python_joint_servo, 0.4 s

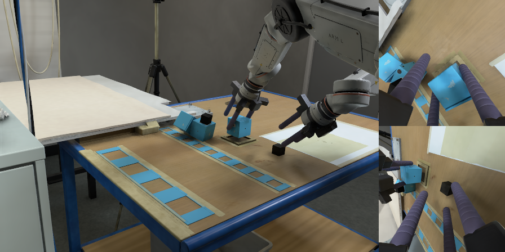R joints 94 46 66 131 5 88 104, 583 -117 68, 70 1 -71, -34 -87 -35, 58. L joints 108 -16 32 52 109 49 16, 808 -101 59, 47 0 -88, -44 -86 -24, 71. Torso joints 655. Camera -26 756 435, 74 -59 -32, -61 -79 3
right.servo_j([1.647, 0.794, 1.146, 2.278, 0.091, 1.537, 1.808])
right.gripper.move(0.058)
left.servo_j([1.884, -0.282, 0.562, 0.911, 1.904, 0.854, 0.286])
left.gripper.move(0.071)
torso.move(0.655)

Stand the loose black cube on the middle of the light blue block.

left.servo_j([1.873, -0.284, 0.564, 0.900, 1.906, 0.860, 0.288])
left.gripper.move(0.055)
